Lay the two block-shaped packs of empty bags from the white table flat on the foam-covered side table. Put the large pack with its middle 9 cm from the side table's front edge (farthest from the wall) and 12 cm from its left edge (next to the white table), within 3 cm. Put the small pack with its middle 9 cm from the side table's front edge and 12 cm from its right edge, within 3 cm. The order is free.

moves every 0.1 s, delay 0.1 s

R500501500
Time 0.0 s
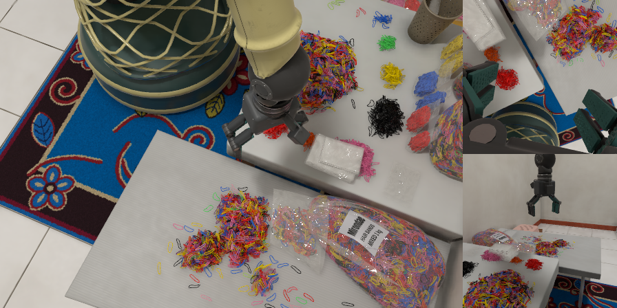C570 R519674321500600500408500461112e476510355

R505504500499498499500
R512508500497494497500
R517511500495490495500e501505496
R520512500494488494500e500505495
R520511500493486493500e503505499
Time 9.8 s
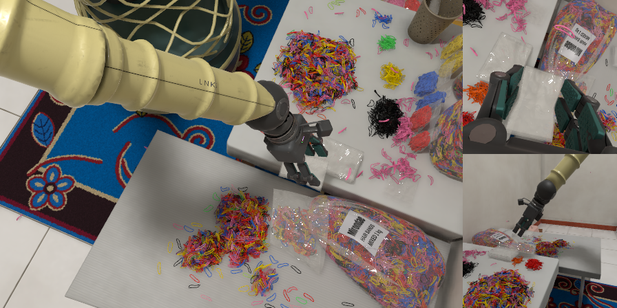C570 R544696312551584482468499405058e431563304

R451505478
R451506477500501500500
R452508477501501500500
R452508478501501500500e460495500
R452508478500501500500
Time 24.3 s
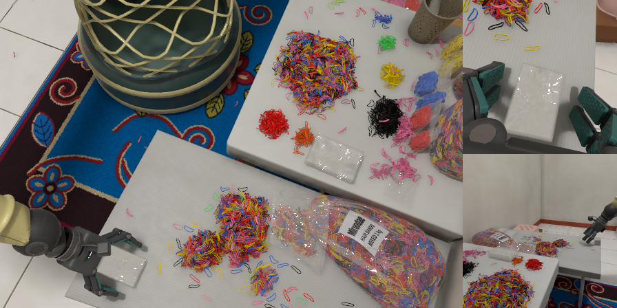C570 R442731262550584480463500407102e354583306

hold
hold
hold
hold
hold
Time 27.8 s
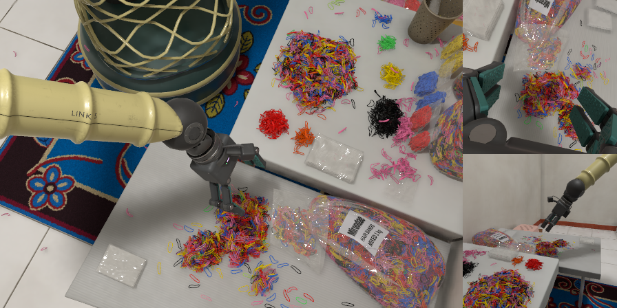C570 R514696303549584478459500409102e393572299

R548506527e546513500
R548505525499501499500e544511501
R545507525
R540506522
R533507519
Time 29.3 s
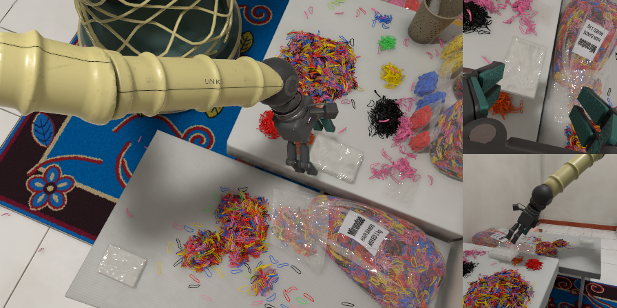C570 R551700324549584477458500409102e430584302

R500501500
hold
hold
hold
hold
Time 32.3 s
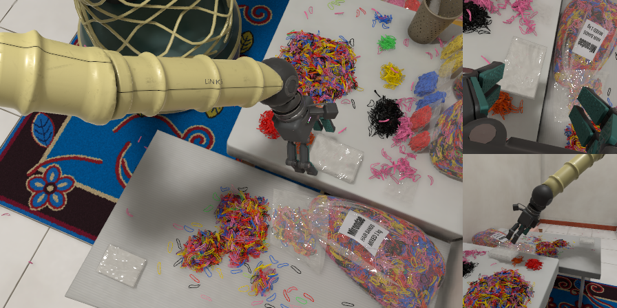C570 R551700324549584477458500409102e430584302

hold
hold
hold
hold
hold
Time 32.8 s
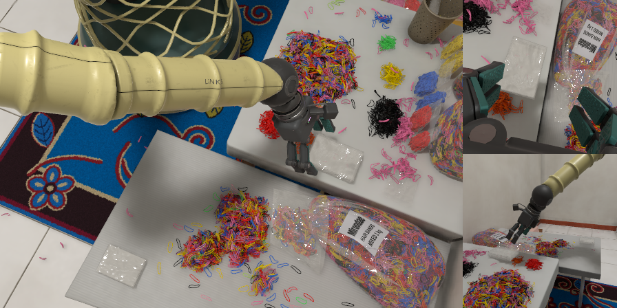C570 R551700324549584477458500409102e430584302

hold
hold
hold
hold
hold
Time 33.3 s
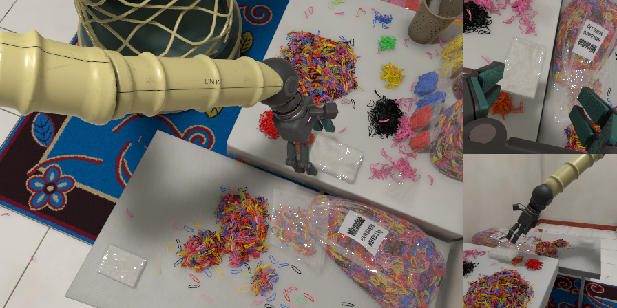C570 R551700324549584477458500409102e430584302

hold
hold
hold
hold
hold
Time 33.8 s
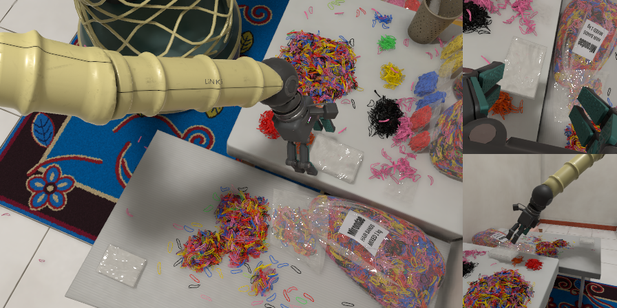C570 R551700324549584477458500409102e430584302

hold
hold
hold
R506505502
R514509504
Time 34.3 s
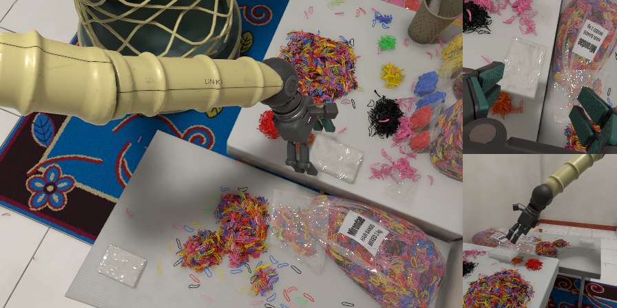C570 R551700324549584477458500409102e430584302

R523515507
R528520506
R528525504
R524527500
R518524498
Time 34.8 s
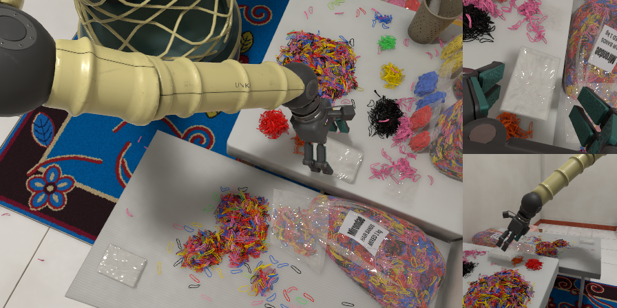C570 R563709327549584477458500409102e443592305

R512519496
R508514496
R505510496
R503506499
R501503500
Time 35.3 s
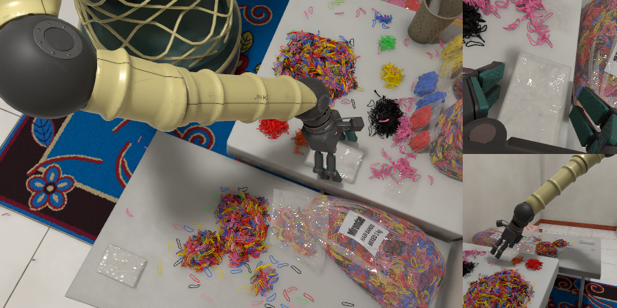C570 R570718325549584477458500409102e449599308

hold
R499501500500500500472
hold
R500501500
hold
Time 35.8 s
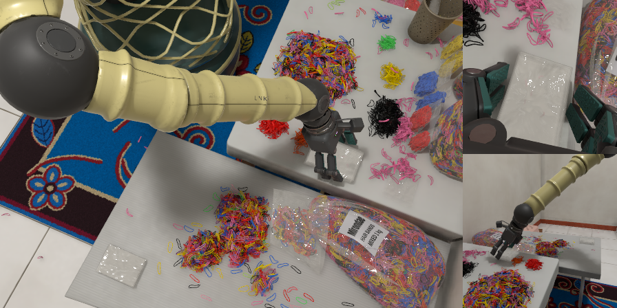C570 R570719326549584477458500409082e449599308

hold
hold
hold
hold
hold
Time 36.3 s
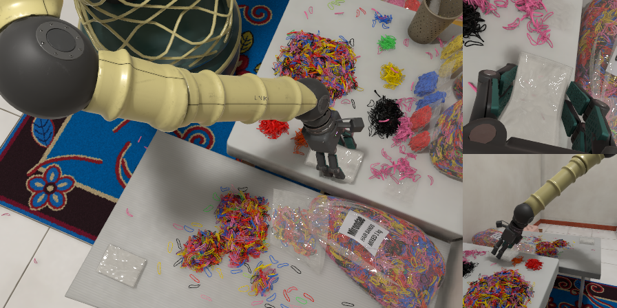C570 R570719326549584477458500409074e449599308

hold
R500493498
R499484496
R499475495500500500497
R499471495500500500496
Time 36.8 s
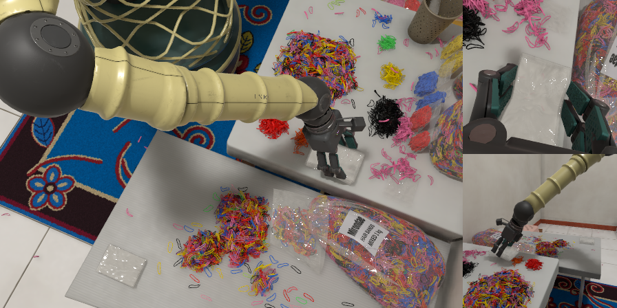C570 R570715325549584477458500409074e448596308

R499476495
R499484497
R500493499
hold
R500501500
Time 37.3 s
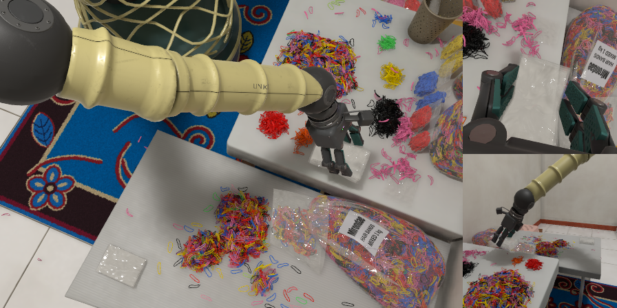C570 R569704323549584477458500409070e447587307

hold
hold
hold
hold
hold
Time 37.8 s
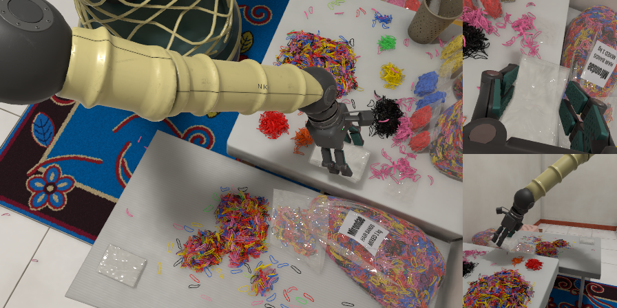C570 R569704323549584477458500409070e447587307

hold
hold
R491499500
R480498499
R466497498
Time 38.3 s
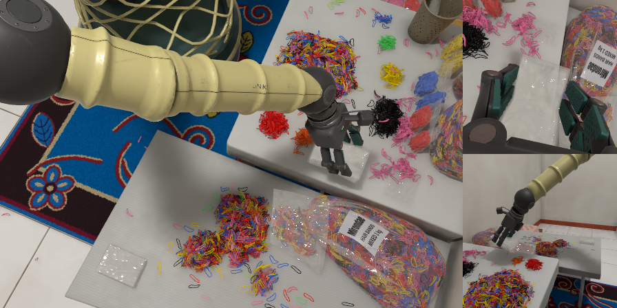C570 R568704323549584477458500409070e445587306

R455498497
R449498497500499500500
R446500497
R445502497501499500500
R445503497501499500500
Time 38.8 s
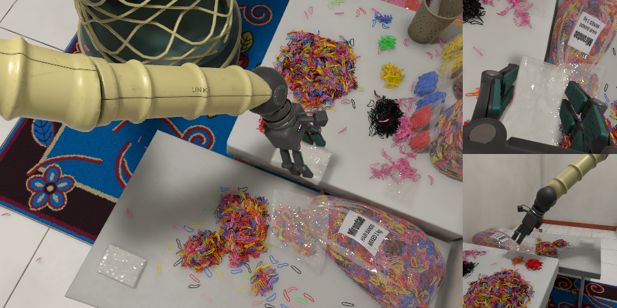C570 R543702321550584477459499409070e423584300

R445505497
R446506498500499501500
R446507498
R445507497500499500500
R445508497500498500500
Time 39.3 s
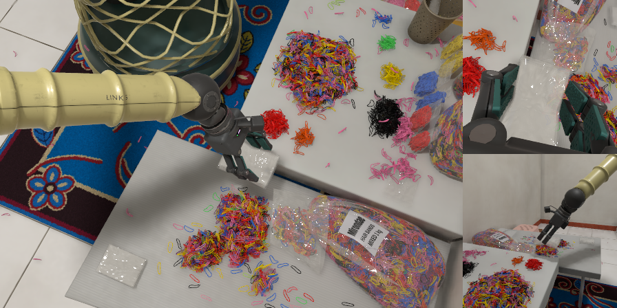C570 R513704319550584478460500408070e394584298

R446508497
R447510497
R448514498
R449521498e445516518
R453526497500499501500e440528523
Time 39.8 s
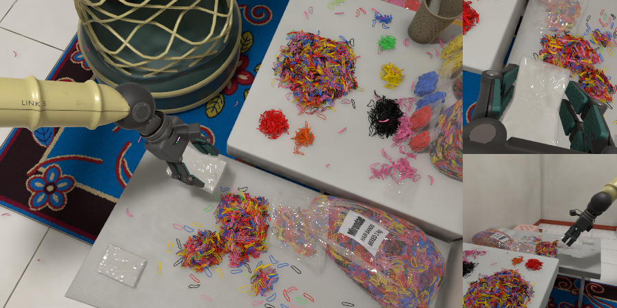C570 R484709316551584479462500408070e364587303

R461531498e449535524
R471534498500500500500e463534521
R482533499e477529515
R490526499e486523511
R496518499e493517507
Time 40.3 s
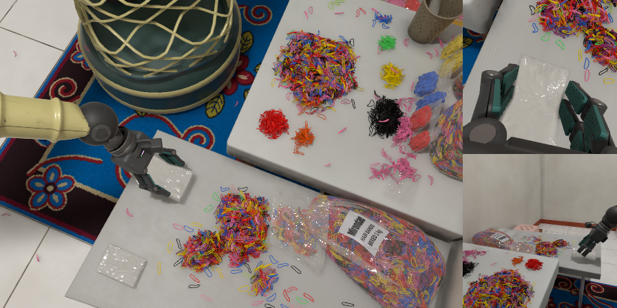C570 R465725315550584480463500407070e341605313

R498513500e497508503
R499507500e499502501
hold
hold
R500502500
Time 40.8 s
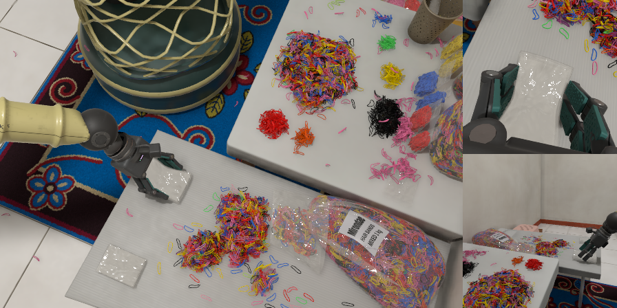C570 R464731315551584480463500407070e339610315

hold
hold
hold
R500502501500500500540
R500502501500500500540
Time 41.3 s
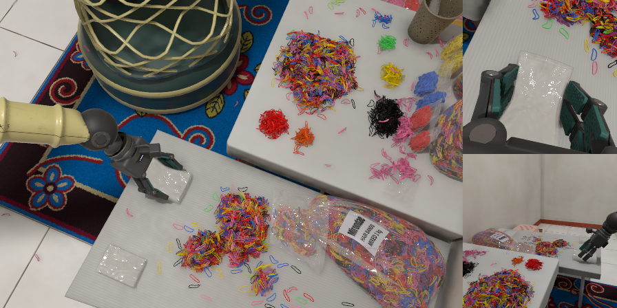C570 R464731315551584480463500407070e339611315

R500502500500500500540
R500501500500500500530
hold
hold
R501499500
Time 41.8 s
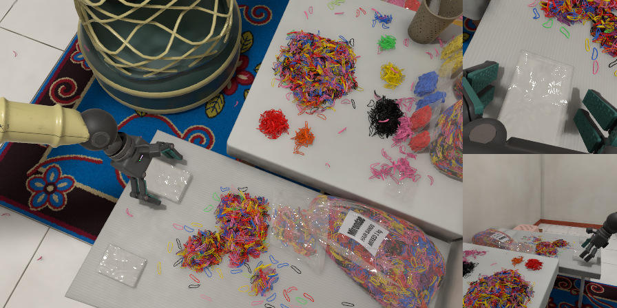C570 R464731315551584480463500407112e339611315

R501490500500500501500
R500480500501500502500
R499469500503500507500e499473496
R500462501505500511500e505467493
R501460501506500513500e514458488
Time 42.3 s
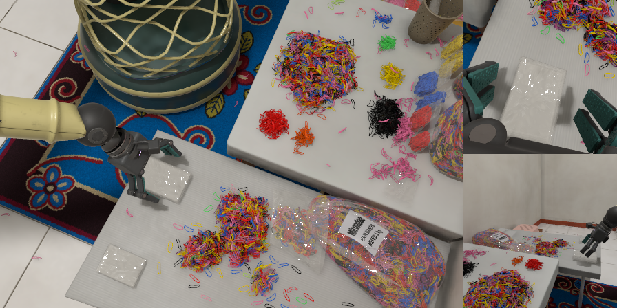C570 R463722315547586481463500407112e339604314

R501463501506500513500e517455487
R500471501504500510500e514465491
R500481501503500507500e509477494
R500491501e505486498
Re503493499
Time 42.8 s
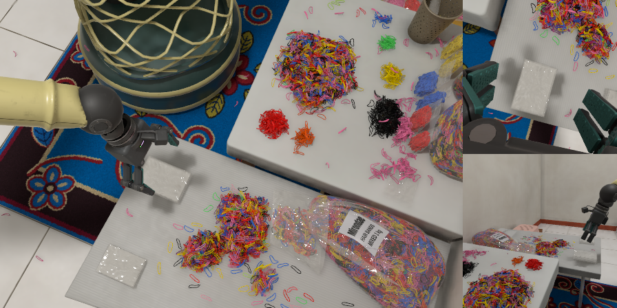C570 R463705315530595488462500407112e345587310

hold
hold
hold
hold
hold
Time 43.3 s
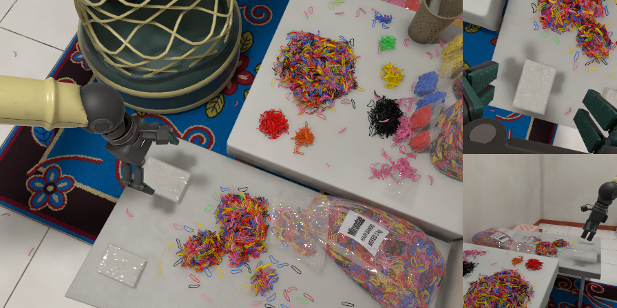C570 R463704315529595488463500407112e345586310

hold
hold
hold
hold
hold
